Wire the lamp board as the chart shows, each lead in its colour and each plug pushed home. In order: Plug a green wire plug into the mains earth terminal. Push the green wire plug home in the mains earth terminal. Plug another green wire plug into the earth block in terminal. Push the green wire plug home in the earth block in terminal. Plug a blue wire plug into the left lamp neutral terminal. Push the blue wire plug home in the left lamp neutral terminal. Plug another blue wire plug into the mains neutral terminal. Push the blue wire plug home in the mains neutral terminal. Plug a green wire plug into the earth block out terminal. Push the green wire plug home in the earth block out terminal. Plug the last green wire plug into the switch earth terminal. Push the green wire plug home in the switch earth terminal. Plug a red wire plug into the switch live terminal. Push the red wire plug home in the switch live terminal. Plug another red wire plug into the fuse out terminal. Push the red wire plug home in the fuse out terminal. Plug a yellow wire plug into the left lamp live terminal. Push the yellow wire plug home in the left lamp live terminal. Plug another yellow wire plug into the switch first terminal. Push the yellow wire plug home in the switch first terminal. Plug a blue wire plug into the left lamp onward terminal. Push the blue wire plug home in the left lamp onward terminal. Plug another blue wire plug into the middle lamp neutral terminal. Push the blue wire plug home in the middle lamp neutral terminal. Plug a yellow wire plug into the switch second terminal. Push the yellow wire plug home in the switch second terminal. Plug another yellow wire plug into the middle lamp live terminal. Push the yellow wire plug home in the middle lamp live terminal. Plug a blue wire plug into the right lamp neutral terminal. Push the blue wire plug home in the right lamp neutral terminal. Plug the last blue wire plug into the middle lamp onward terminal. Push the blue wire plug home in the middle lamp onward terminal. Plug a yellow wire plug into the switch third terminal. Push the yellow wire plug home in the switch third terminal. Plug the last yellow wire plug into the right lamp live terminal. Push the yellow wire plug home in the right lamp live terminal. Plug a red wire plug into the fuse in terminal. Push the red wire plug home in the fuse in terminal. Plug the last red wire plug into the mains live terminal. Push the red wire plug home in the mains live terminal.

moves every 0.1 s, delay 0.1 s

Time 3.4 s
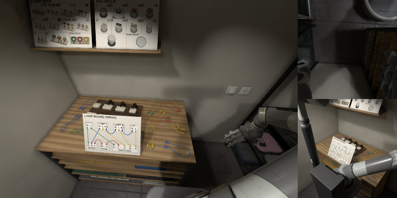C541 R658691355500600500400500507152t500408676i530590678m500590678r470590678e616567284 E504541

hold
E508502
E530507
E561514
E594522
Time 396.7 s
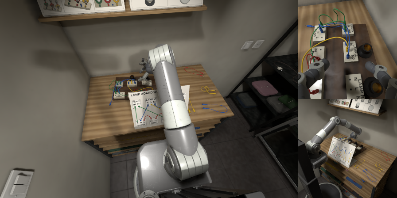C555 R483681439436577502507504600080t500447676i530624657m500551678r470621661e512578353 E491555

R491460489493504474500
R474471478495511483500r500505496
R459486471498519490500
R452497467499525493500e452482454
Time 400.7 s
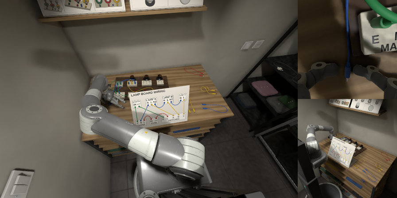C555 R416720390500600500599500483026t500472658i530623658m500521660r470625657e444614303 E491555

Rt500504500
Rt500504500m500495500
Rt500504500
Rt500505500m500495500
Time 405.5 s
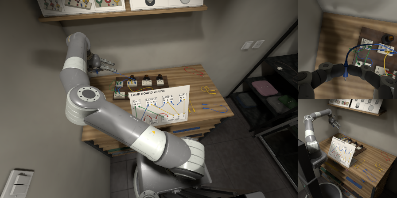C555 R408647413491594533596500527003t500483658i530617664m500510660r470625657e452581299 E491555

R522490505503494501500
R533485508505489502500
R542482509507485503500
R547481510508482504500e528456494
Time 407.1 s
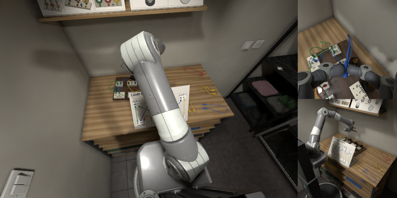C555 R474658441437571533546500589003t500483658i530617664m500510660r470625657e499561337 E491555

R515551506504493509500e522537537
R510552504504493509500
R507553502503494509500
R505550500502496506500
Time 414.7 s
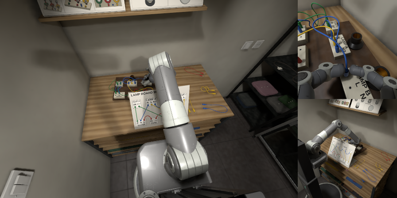C555 R487700442423557527533500594004t500485658i530625657m500512660r470625657e515590359 E491555

R500505500t500503500m500495500
R500507500t500499500m500499499
R500508500t500504498i500497503m500491495r500496503
R500510500t500509495i500493506m500484490r500493506
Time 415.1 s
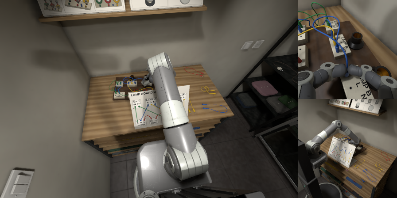C555 R487701442422557527533500594001t500486657i530625657m500510661r470625657e514592359 E491555

R500510501t500512493i500493506m500479487r500493506
R500510502i500492506r500492506
R500509501i500492506r500492506
R500510500i500492506r500492506
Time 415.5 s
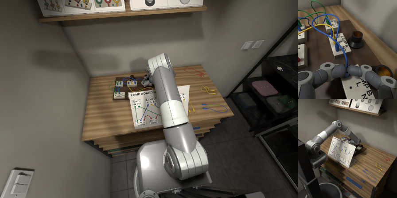C555 R487702443422557527533500594000t500486657i530617663m500510660r470617663e514593360 E491555

R500511500i500492505r500492505
Ri500492505r500492505
Rt500512494i500493504r500492505
Ri500492504r500492505
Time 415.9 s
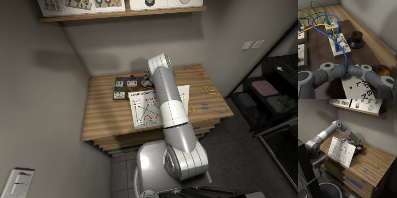C555 R487703443422557527533500594001t500486656i530607670m500510660r470609669e514593360 E491555

R500510500m500480487r500494503
R500506500t500504502i500502499m500491498r500498501
R501502499t500481516i500515491m500518513r500506496
R507497496t500469517i500520487m500534515r500511493
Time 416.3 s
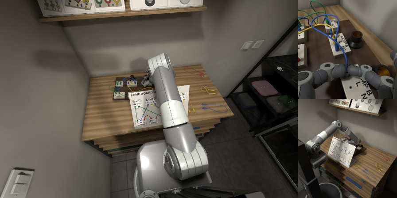C555 R487702443423557527533500594000t500486657i530601673m500510660r470608669e514593360 E491555

R514491494t500463517i500516489m500538513r500516488
R519481494499500498500t500470508i500511491m500529507
R523474492498500495500t500483503
R525465492496499491500t500493500i500503497m500506502r500504496e494469486
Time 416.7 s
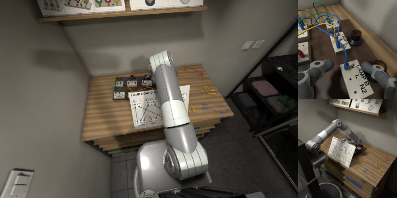C555 R493698440424559527533500594068t500453676i530622660m500545676r470621660e516587358 E491555

R526459492493499487500i500504496e488467482
R522456493489499480500r500504496e478469478
R515455494485498474500r500503497e469477477
R507453490484498473500e467482478
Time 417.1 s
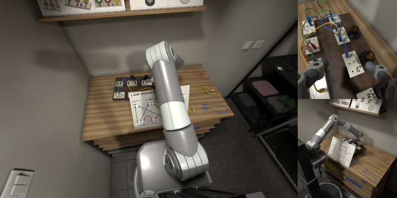C555 R504682436437575520533503594082t500446676i530622660m500551678r470621660e510573350 E491555

R504451484485499475500i500505496e469483476
R503451476492504483500r500503497
R500452469498509491500i500503497
R497452465501512495500
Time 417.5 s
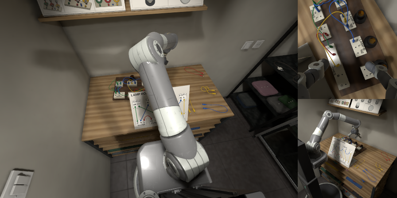C555 R508661428466594505537509592081t500446676i530624657m500551678r470620661e498563338 E491555

R496453464502513495500r500503497e483464447
R495457464501513495500
R495461465500512495500r500503497
R497467471500509496500r500503497
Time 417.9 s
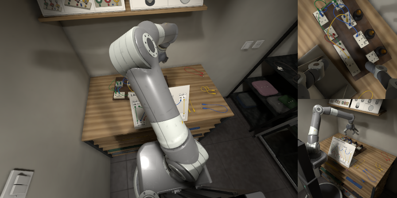C555 R506641413474596514555503583081t500446676i530625656m500551678r470619662e492546315 E491555

R498475478499506497500r500503497
R499487488r500503497
R499496497
Rr500505496
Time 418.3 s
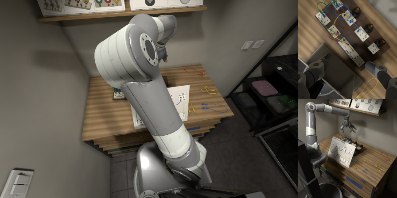C555 R506630404480596517564500577081t500446676i530625656m500551678r470616664e491539301 E491555

Rr500506495
hold
Rr500505496 B499500497
Rr500505496 B498500490
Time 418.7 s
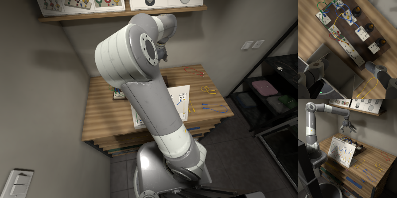C555 R506630404480597516564500577081t500446676i530625656m500551678r470619662e491539301 E491555

Rr500505496 B496500481
Rr500503497 B495500473
R502500500 B494500466
B492500459
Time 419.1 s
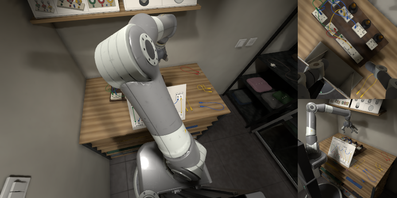C555 R506630404480597516563500577081t500446676i530625656m500551678r470623658e492539301 E491555

R501500500 B490500453
B489501447
B489501441
R501500500 B488501436
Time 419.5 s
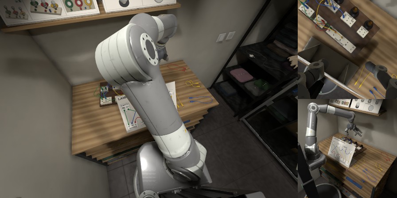C555 R506630404480597516563500577081t500446676i530625656m500551678r470624657e491539301 E491555

B486501432
B485501428
B485501424
B485501422
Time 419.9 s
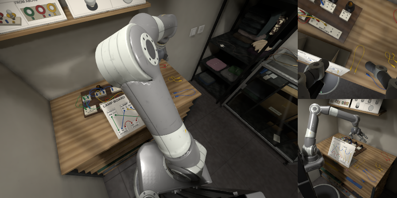C555 R506630404480597516563500577081t500446676i530625656m500551678r470624657e493539302 E491555

R500500501500501500500 B485501420
B484501419
B484502418
B484502418
